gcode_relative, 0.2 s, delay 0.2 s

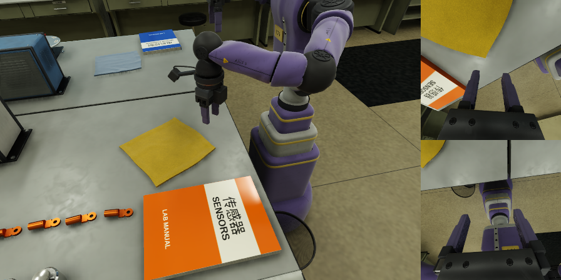R 327 23 261, 0 0 -100, 0 -100 0, 68. L 391 248 107, -1 0 -100, -71 -71 0, 34. Camera 487 756 495, -13 -72 -68, -98 20 -3

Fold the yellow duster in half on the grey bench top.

T2 G91 G1 X20.2 Y-18.7 Z-24.6 A-0.2 B-0.2 C-5.4 S34.0
